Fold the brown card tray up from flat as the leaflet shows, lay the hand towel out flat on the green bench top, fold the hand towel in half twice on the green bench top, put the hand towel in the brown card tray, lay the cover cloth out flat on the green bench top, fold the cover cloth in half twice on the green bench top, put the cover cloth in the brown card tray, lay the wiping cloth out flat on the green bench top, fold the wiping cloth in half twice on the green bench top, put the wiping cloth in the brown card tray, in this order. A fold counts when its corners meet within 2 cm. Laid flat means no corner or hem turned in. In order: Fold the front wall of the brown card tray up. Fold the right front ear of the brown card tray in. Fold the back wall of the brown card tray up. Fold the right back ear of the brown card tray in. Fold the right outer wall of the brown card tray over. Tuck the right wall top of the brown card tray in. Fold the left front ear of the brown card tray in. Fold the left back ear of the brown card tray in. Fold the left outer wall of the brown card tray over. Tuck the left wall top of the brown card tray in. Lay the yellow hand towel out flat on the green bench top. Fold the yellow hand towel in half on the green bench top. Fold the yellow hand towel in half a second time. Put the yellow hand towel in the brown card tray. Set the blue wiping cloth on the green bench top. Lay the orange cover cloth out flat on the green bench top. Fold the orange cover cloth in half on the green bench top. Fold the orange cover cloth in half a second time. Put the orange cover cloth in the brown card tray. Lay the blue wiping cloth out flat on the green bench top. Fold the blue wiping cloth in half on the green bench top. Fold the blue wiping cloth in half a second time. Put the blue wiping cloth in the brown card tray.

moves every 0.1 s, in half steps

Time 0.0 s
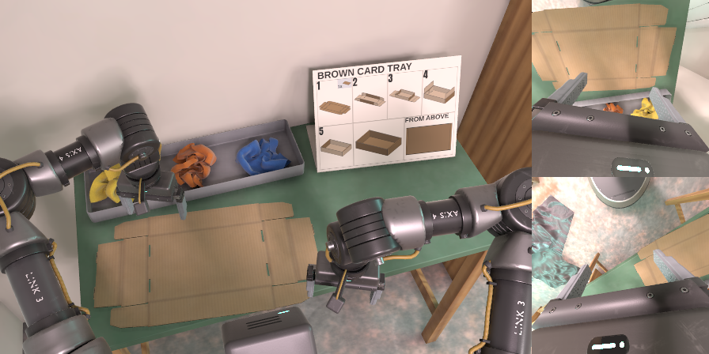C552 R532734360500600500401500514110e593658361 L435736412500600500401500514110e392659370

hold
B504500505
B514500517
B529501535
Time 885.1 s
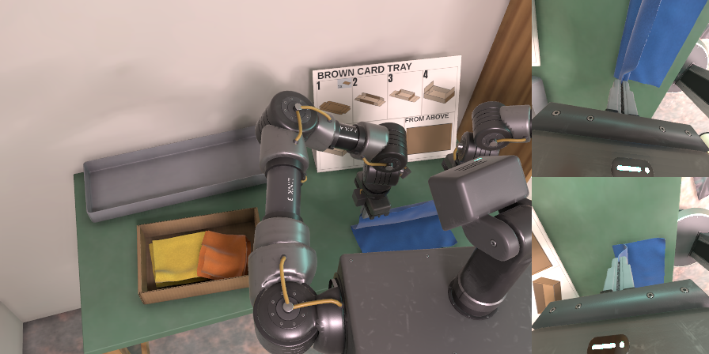C552 R615776449497599510526510404002e669681426 L559776436498599511526511404002e507679425

hold
hold
hold
R500500497501500498500 L501502496
R499502492503500500500 L502502489502500501500
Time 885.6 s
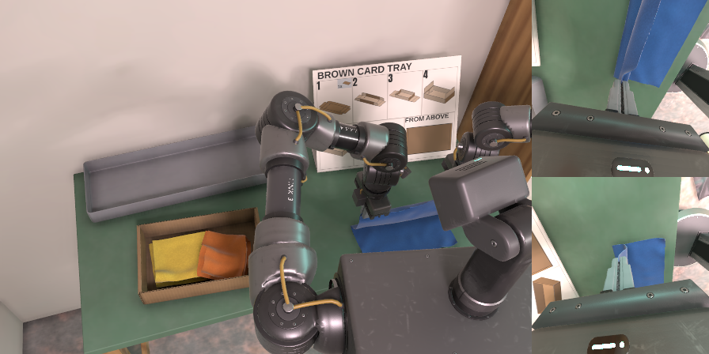C552 R615776448497599510526510404002e669681426 L559776436498599511526511404002e507679425

R501504487504500501500 L503504484504500501500
R502506486504500501500e507498498 L503504481506500502500
R502506486504500501500 L503506479504500501500
R502508483506500502500 L503508479506500502500
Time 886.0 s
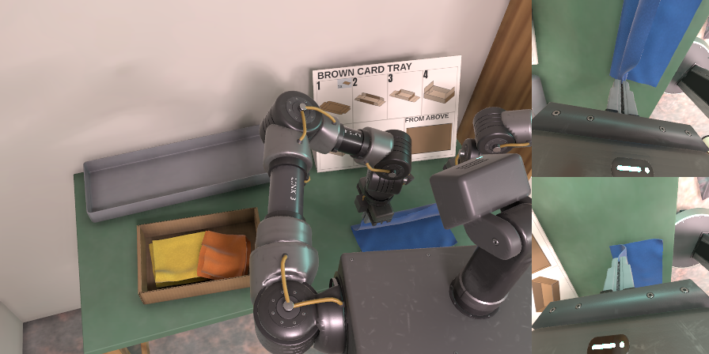C552 R615777446497599513526513404002e670681425 L559777433497599514526514404002e509679425

R503514481506500502500 L503514476506500502500
R503514481509500502500 L505514476507500504500
R503520479509500502500 L507520474509500502500
R503526476509500502500 L505526476509500502500
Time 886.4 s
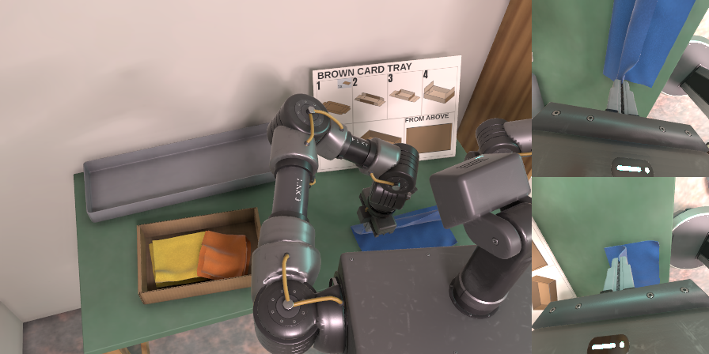C552 R616780442495598518526519405002e673684424 L560780427495598519526520405002e513682425

R503530476510500504500 L503532476509500502500
R504532477510500504500 L501534477511500502500
R507532477511500502500 L504534474511500502500
R505530476511500502500 L505532473510500504500
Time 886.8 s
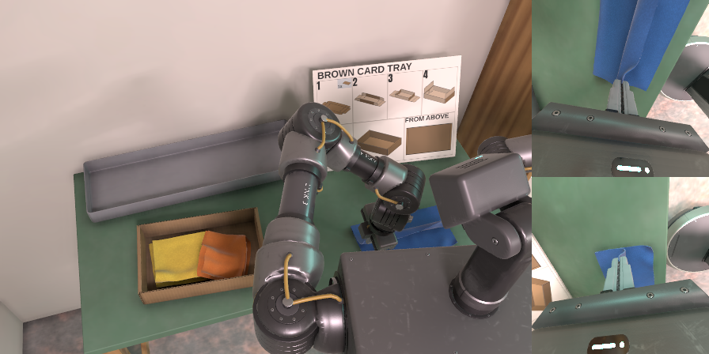C552 R617787437493597525525526407002e675690423 L561787422494596526525527407002e519687425

R505528476510500504500 L504528474510500504500
R506526478509500502500 L504524477509500502500
R506522481507500501500 L504522480507500501500
R502518483506500502500 L503520481504500501500
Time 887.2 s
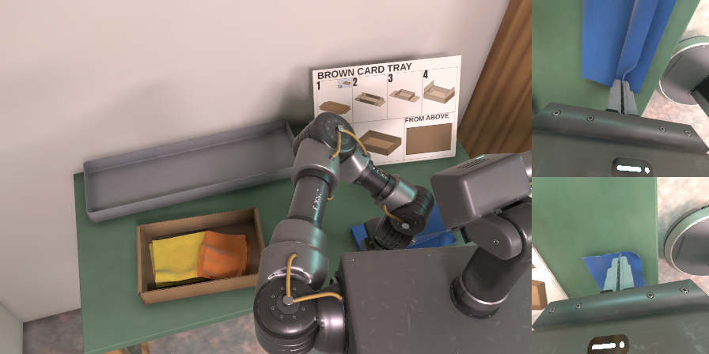C552 R618792433492595531525532409002e677696422 L562792417492595531525532409002e526693423

R502516486 L502516483504500501500
R502514486e501510498 L503514484
R503510487503500500500 L503512487502500501500
R501508490 L501508490
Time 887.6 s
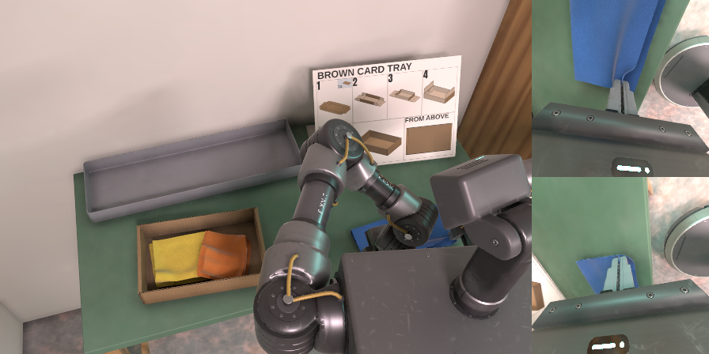C552 R618795430491594533524534409002e678699422 L563795414492594533525534409002e530696422

R500506494 L500504494
L500502497
hold
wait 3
L500500497
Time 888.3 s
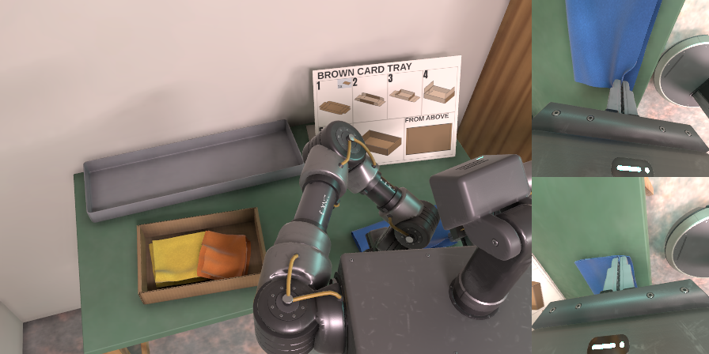C552 R618795429491594534524535409002e678700422 L563796414491594533525534409002e531696422

R501502498 L498498493
L498500490
R500502497498500499515 L499500492500500500508
R501502496498500499508 L501500493
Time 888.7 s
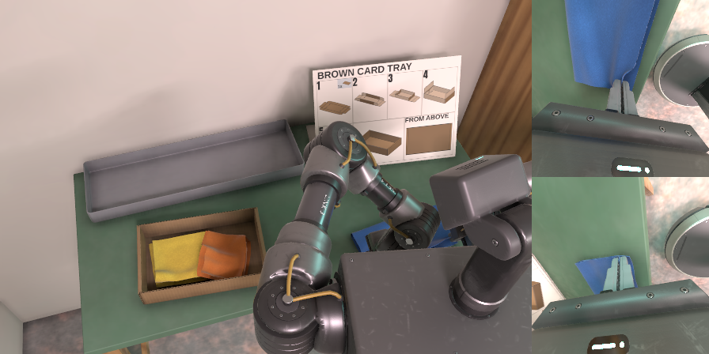C552 R619795429491594533524535409002e678700422 L563796412491594533525534409005e531697421

R502500494500500500518 L502496494500500500515
R501500493 L501496493e514488496
R501498490500500500512 L502498491
R501500490 L502500491e515490495
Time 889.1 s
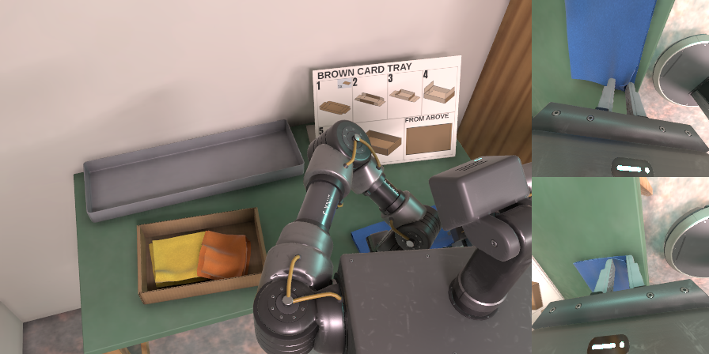C552 R619796428491594533524534409022e678700422 L563795411491594533525535409020e534695421

R502498491 L502500491500500500504
R502492491 L502492491
R502480491497500500504 L501482490
R501464496491500498500 L500464494491500498500
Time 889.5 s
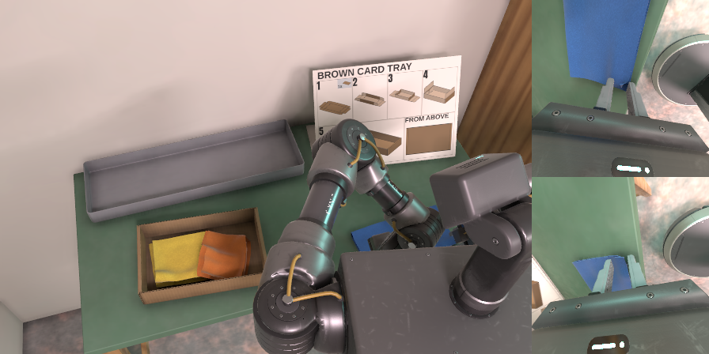C552 R619794426491594533524534409026e678698422 L563794409491594533525534409024e535693420

R500454500483500496500 L497454497483500496503
R498456509480496493500 L491454508479496490500
R496464517481490491500 L484464515482492487500
R497470521481486491500 L480470520485488487500
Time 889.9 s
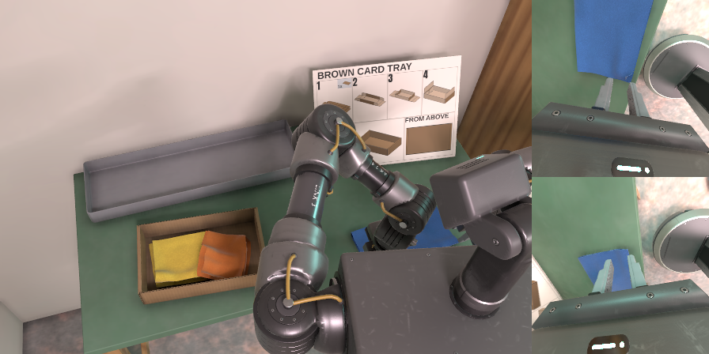C552 R619785427494598521528522407026e676689423 L562785410496597522528522407027e523686424

R499472523482486493504 L483472520486488485500
R499472523482488493500 L484472518485488487500
R499472520484488494500 L484472518486488488504
R497480513490492496500 L489480512491492492500
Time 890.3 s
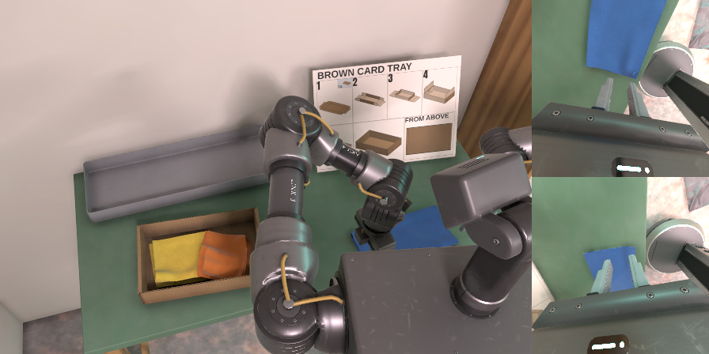C552 R619780432498600509537509408030e674682424 L559779414503599512538510408027e507682425

hold
hold
L503500500500500500497
hold
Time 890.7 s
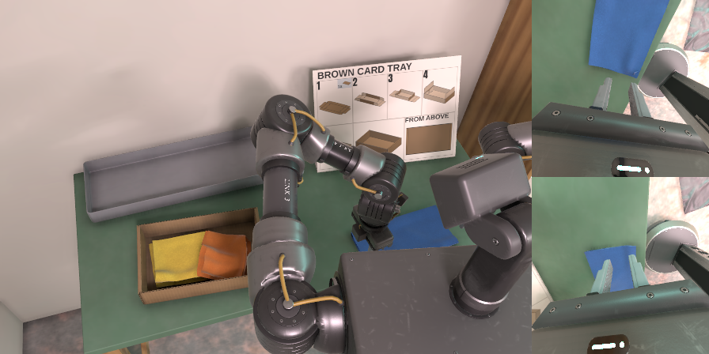C552 R619779432498600507539507408030e673681424 L558778414505599511539508408029e504682425

hold
hold
hold
hold
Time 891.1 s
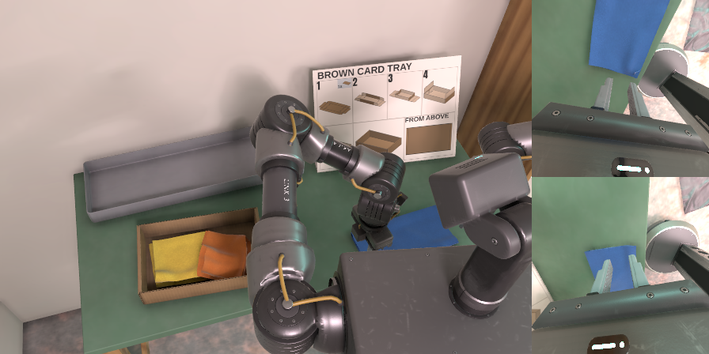C552 R619779432498600507539507408030e673681424 L558779414505599511539508408028e504682425

hold
hold
hold
hold
hold
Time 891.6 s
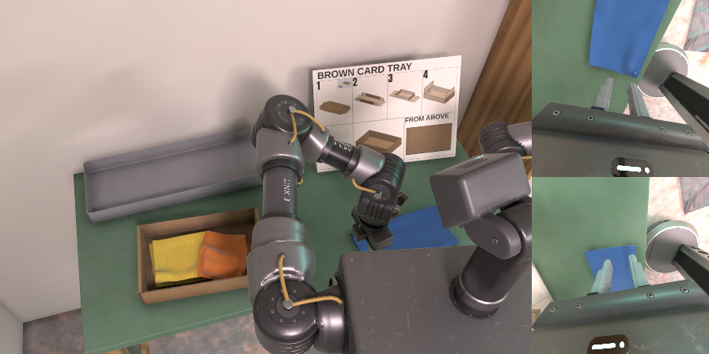C552 R619779432498600507539507408030e673681424 L558779414505599511539508408028e504682425

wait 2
R500502500 L500500500500494500503
R499504502498500499500 L501502498499490502500
R499504502 L503504500497488500500
R499504502 L503504500497486500494
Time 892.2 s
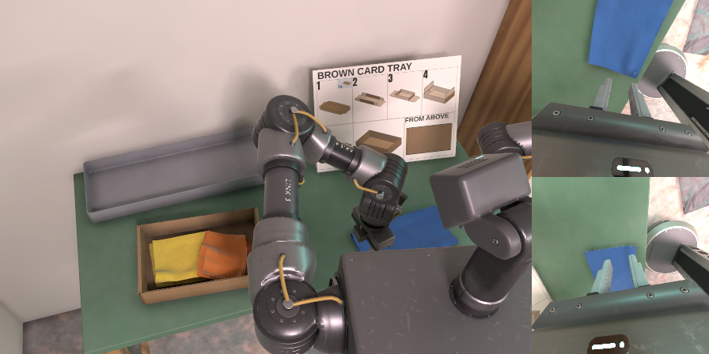C552 R619779433499600506539506408030e673682424 L558779414504599510544507411031e505683425

R499504502499500502500 L503504500498486499500
R497504500497500500500 L504504498498486499493
L504504498497484500500
R498504499 L501504498497484500500
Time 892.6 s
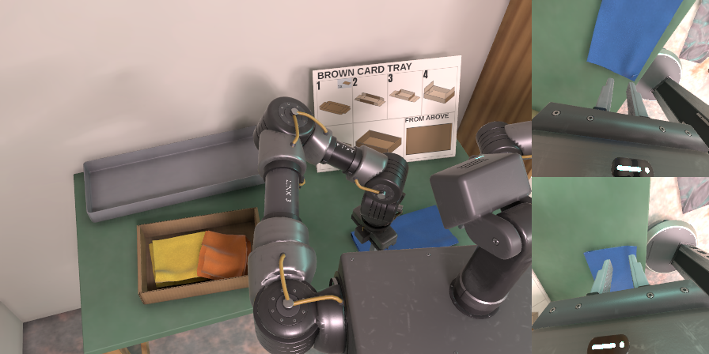C552 R618780433499600505539505408030e672682425 L559780414503600509553506416024e505684426

R499506502 L501504498497482500500
R499506502498502499500 L503504500497482500497
R499506502 L504506501497480500507
R499506502497500500500e493498502 L503506500497478500500
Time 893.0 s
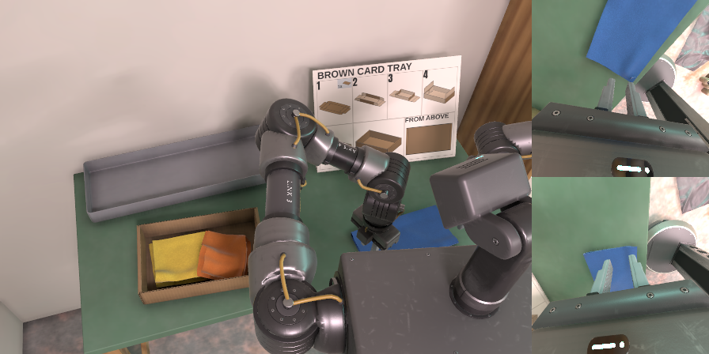C552 R618781433499600504538504408030e672683425 L560781414502600507564504423021e506685426

R499506502497500500500 L503506500496476499500
R497504503 L506504500496476499496
R496504502 L504504501497474500500e504500501
R496506502498502499500 L504506498497474500494
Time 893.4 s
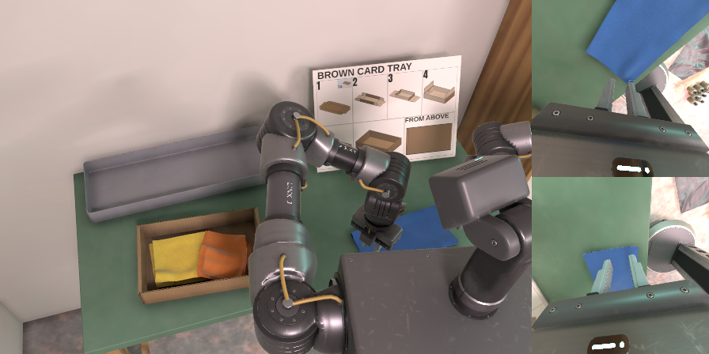C552 R618783434499600503538503408030e671683425 L560782414502600505576502435021e507687426

R497508500 L504506498497472500504
R496508502497502500500 L503508500497470500500
R495510503 L503508500497468500500
R496508505 L504508498497466500496
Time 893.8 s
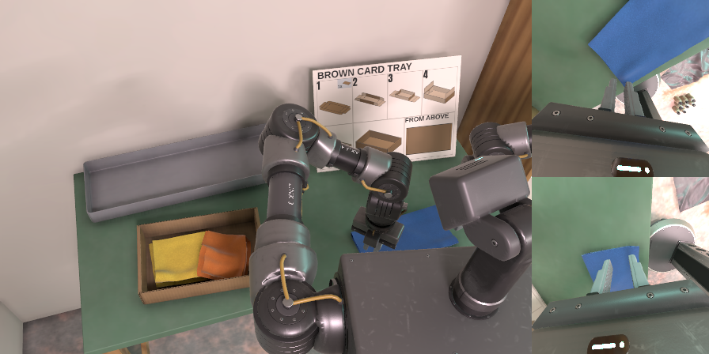C552 R617784434499600501537502407030e669685426 L561783414501600503588501453015e508689426

R497508503498500499500 L507506498497466500500
R497508503 L504508498497464500497
R496508502 L503508497497464500500e510496501
R496508502500502500500 L503510497499464502500e517486502
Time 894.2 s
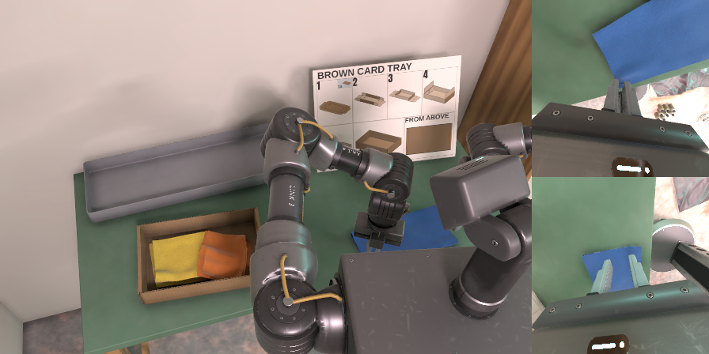C552 R616786435500600501537501407030e668686427 L562785414500600501597500476009e509690426

R496508502 L504508498499464502500
R497510503 L504508498500462500500
R496508505 L503506500500462500500
R495508503498502499500 L501506498500462500503
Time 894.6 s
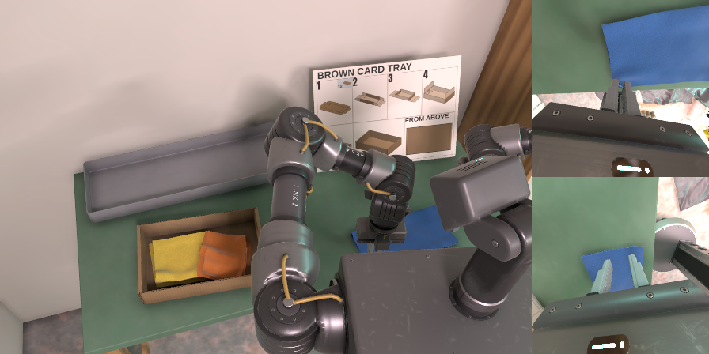C552 R616788435500600501536501407030e667687427 L563787414499600500600501502009e510691425

R493506502 L501506498500460500503
R493506502 L501506498500460500503
R495506503 L503506500500460500495
R495506503500502500500 L504504498500460500500
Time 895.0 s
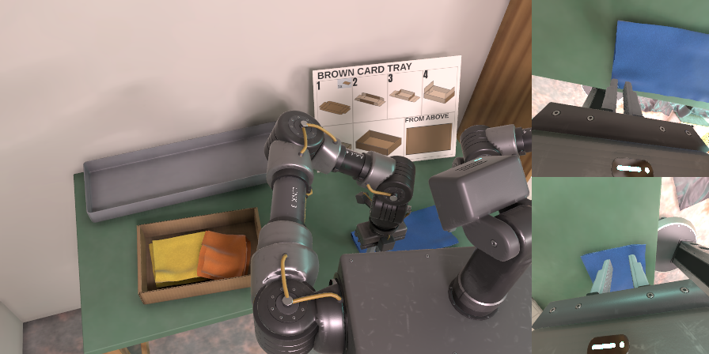C552 R614789436500600500535500406030e665688428 L563788413499600500596501530011e510693425

R495506503 L504504498500462500500e503502500
R494506500 L503504497500464500495
R494506500500502500500 L501504498500464500500e506494500
R494506500 L503504497500466500500e508488499
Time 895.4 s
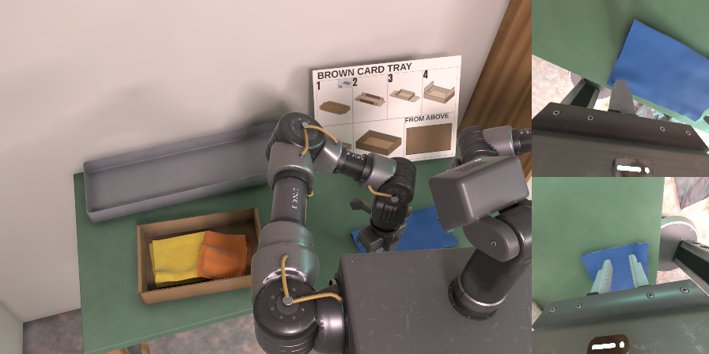C552 R613791436500600500534500406030e664689428 L564789413499600500584501554000e511694425

R494506500 L503504500500468500500
R496506502 L501506498500470500500
R495504503502502501500 L501506498500472500500
R496504502 L501506498500476500500
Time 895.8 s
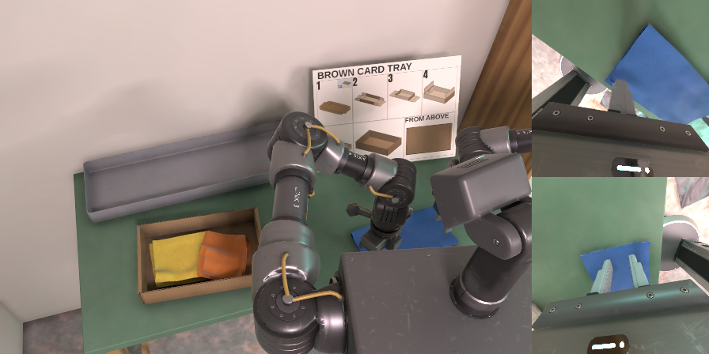C552 R612792437500600500533500406030e663690428 L564790413499600500571501571000e512694425

L500504500500486500500
L500500500
R500500500
hold
hold
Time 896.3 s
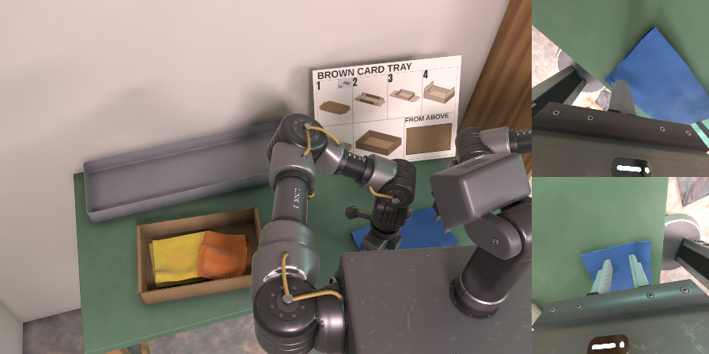C552 R612792437500600500533500405030e663691428 L564790413499600500566501575000e512695425

R500502500 L500502500500492500500
R497506500 L500504500500484500500
R497508500 L501506498500482500500
R499506502 L501508498500484500500
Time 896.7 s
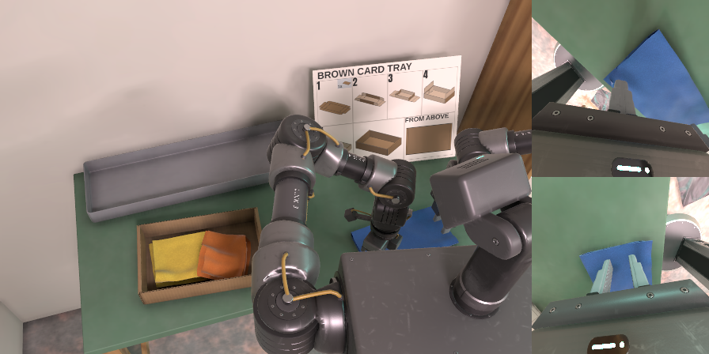C552 R612793437500600500533500405030e662691428 L565791413499600500560501580000e512696425

R500506503 L501508498500486500500
R500506503 L501506498500486500500
R499506502 L501504498500488500500
R500506500 L500506497500490500500e503500500
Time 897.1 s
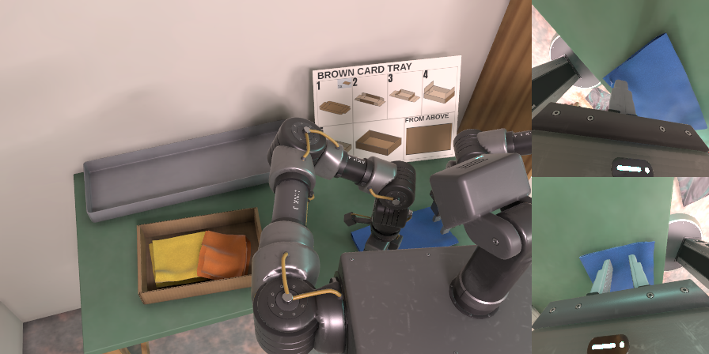C552 R612794437500600500533500405030e662692428 L565792413499600499552501586000e512698425

R500508500 L500510500500492500500
R500512500 L500512500500492500500
R499514502 L500514500500492500500
R499514502 L498516496500494500500
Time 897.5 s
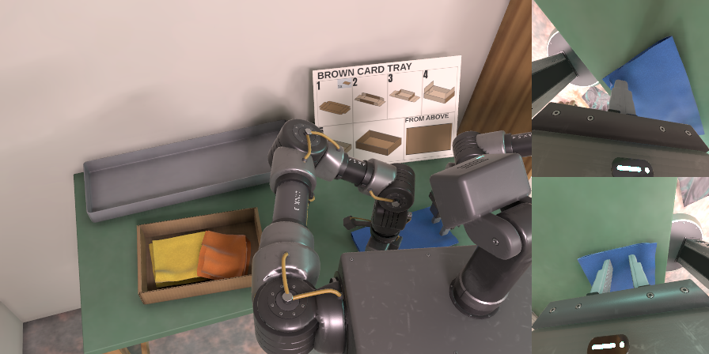C552 R612797437500600500533500405030e662694428 L565795413499600499547501588000e512699425

R500508500 L495512493
L494506489
L492502488
L492502485
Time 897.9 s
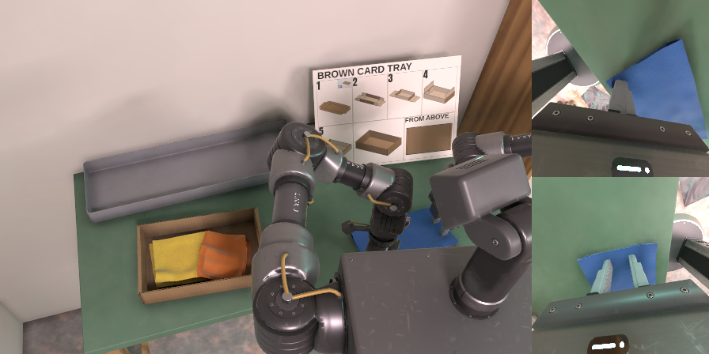C552 R612797438500600500532500405030e662694428 L564796411499600499546501589000e512701424

L492500485
L493500486
L493502486
L495502488
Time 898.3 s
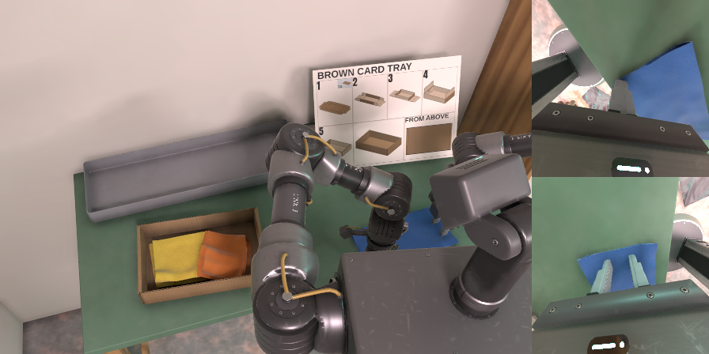C552 R612797438500600500533500405030e662694428 L562797408499600500546501589000e511701424

L497504492
L497504495
hold
L498500499
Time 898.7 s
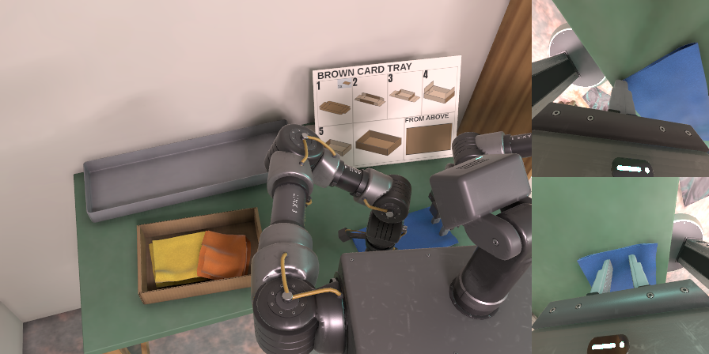C552 R612797438500600500533500405030e662694428 L562797406499600500546501589000e511702424

L500490500
R500504500 L500478503500500500514
R500496500 L503470505500504500508
R501486498 L505470507500510500517
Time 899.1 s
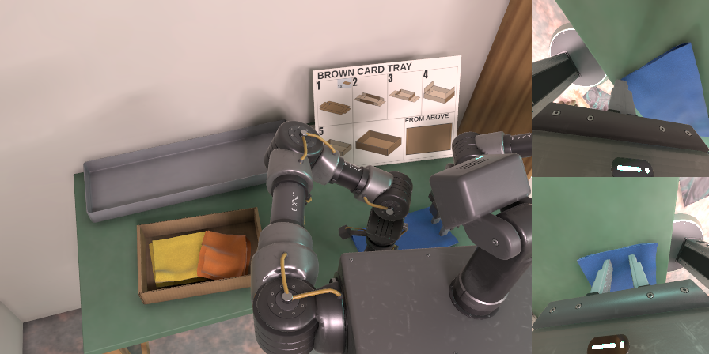C552 R612797438500600500533500405030e662694428 L562793407499600500546501589005e510699425

R502474501 L509468508500516500500
R503464503 L512468511500520500526
R509456505499502502500 L517470514500526500500
R516452509498502506500 L518476519500530500526
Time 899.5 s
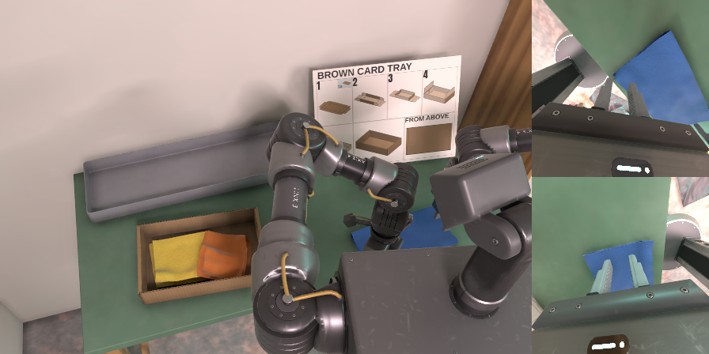C552 R612790438500600500532500405030e664690428 L564787409499600500558501581032e512694425

R528452516498502509500 L521480521500532500500
R537456522496502510500e554468478 L524484521500532500509
R538462523495502512500 L523488520500530500500e520478499
R537470522495504512500 L518494516500526500505
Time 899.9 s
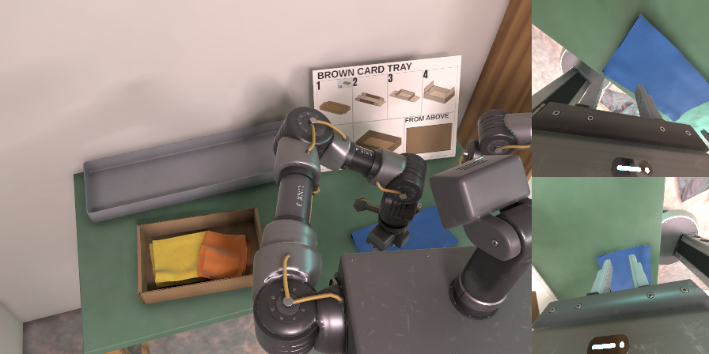C552 R619781442493600498531500405030e674684424 L569784413499600500575501567055e515689425

R533476520498504511500 L514496512500520500500
R527482518498502509500 L512498511500516500500
R516490512
R506496505
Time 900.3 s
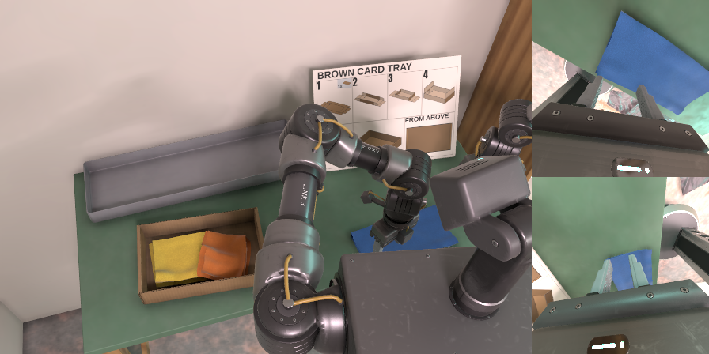C552 R624777445487599496529500404030e681682420 L571783415499600500582501557060e518688425

hold
hold
hold
hold
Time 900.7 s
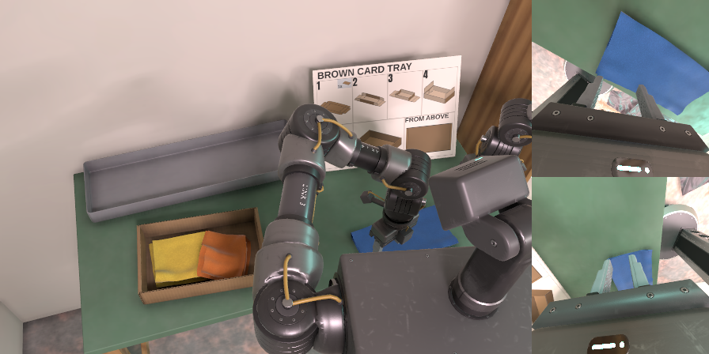C552 R624777446487599496529500404030e681682420 L571783415499600500582501558060e518688425

hold
hold
L500500500
hold
L503500503500502500507
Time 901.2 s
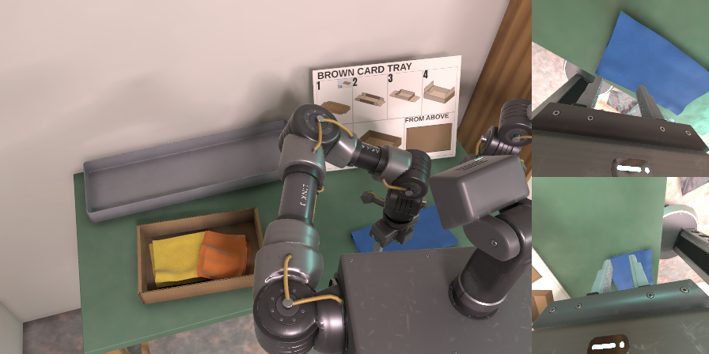C552 R624778446487599496529500404030e681682420 L571783415499600500582501558060e518688425

L511500509500508500500
L520502517500512500516
L526504525500514500500
L530508529500516500512
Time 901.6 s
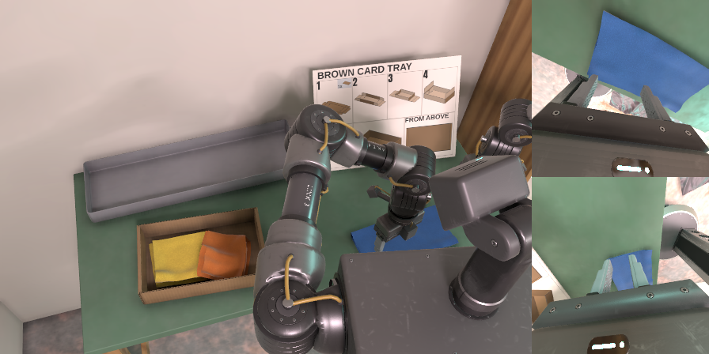C552 R624778446487599496529500404030e681682420 L575784419499600500586501551083e521688424

L535510530501520498500
L536516532501520498508
L533520532500518500500
L532524530500516500504
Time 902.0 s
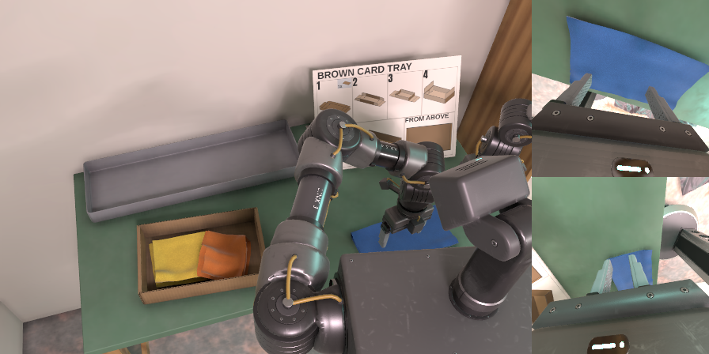C552 R624778446487599496529500404030e681682420 L581787425499600500592501540096e528690423

L529528528501514498500
L523534523501510498500
L514536515
L508532507
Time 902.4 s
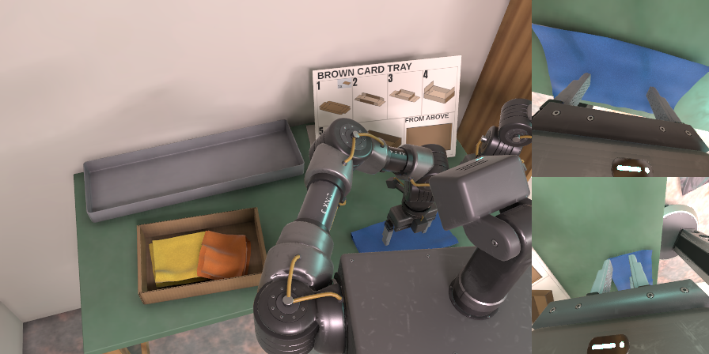C552 R625778446487599496529500404030e681682420 L586794430500600500594501533100e534694421

L500526503
L499518502
hold
L499502502
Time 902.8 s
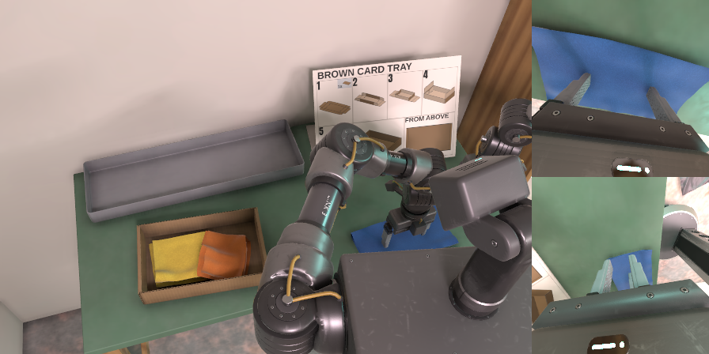C552 R624777445487599496529500404030e681682420 L586797430500600500594500533100e534697420

L496502505500494500500
L495502509500490500500
L494502510500486500500
L492502512499486502500
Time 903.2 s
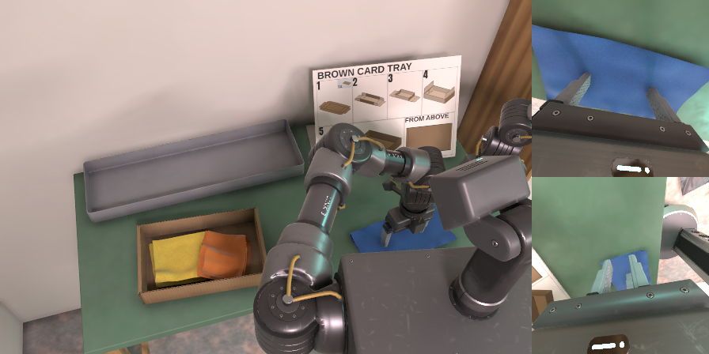C552 R625778445487599496529500404030e681682420 L585797431500600500592500539100e534697421

L491502513499484502500
L491502513502482501500
L491502513502480501500
L493502515500480500500
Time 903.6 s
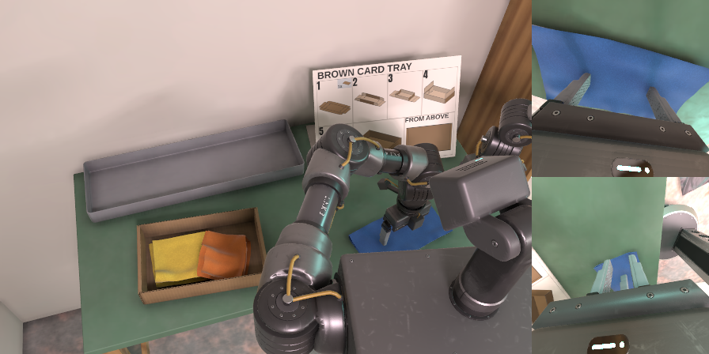C552 R625777445487599496529500404030e681682420 L584797434500600500586500550100e533698421

L491504516500478500500
L490504518500476500500
L490504518499474502500
L490504518499472502500
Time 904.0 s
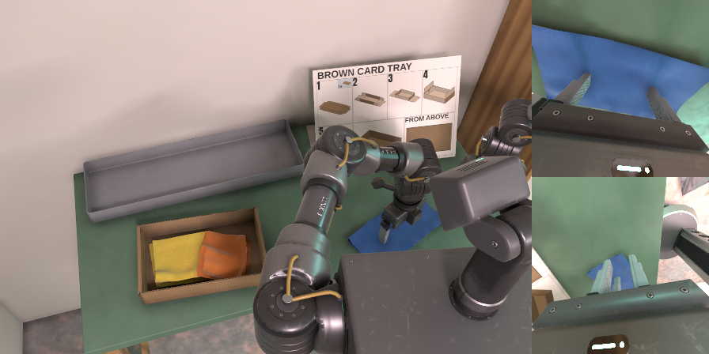C552 R624777445487599496529500404030e681682420 L583797437500600500577500564100e531700421

L488504516500468500500
L487502515502466501500
L487502515499466502500e497502500
L487504515499466502500
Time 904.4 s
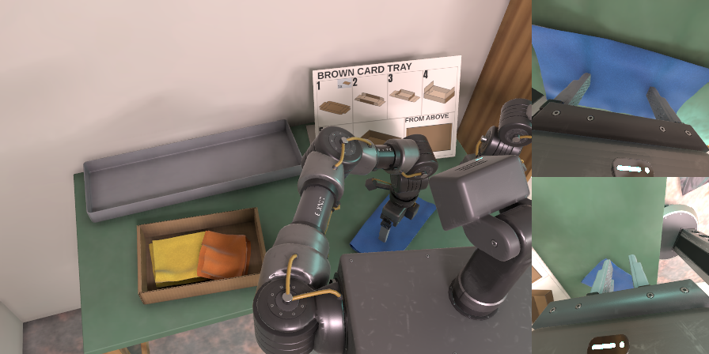C552 R624777445487599496529500404030e681682420 L581797440500600500561501579100e530701421

L487502515500464500500
L489502509500470500500
L492502506
L495502503499494502500
